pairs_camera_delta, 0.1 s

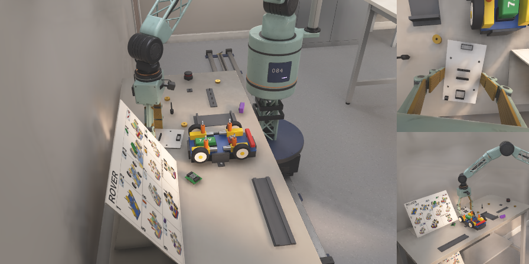R -161 8 1335, 2 82 58, -10 58 -81, 115. Base. Camera 798, -3 -81 -58

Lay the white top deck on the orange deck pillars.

position x=-1 y=-16 z=-12 rotation rx=+0.1 ry=+0.0 rz=+0.0 grip=-12
